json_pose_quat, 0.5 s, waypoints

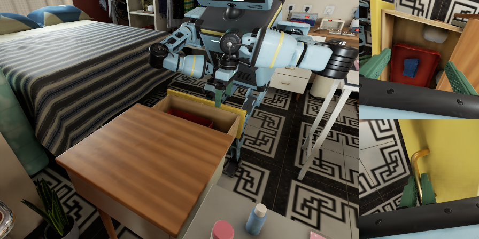R 349 14 52, 56 10 -82, 81 14 57, 10. L 483 169 238, 0 0 -100, 99 17 0, 100. Base. Camera 1115 478 620, -63 -52 -58, -64 77 1
{"right": {"position": [0.349, 0.014, 0.052], "rotation": [0.194, 0.613, 0.731, 0.229], "gripper": 0.010}, "left": {"position": [0.483, 0.169, 0.238], "rotation": [0.002, 0.645, 0.764, 0.001], "gripper": 0.100}, "base": [0.000, 0.000, 0.000]}

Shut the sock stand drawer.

{"right": {"rotation": [0.194, 0.615, 0.729, 0.230], "gripper": 0.000}, "left": {"position": [0.480, 0.187, 0.239], "rotation": [-0.001, 0.647, 0.762, 0.001]}, "base": [-0.001, 0.000, 0.000]}
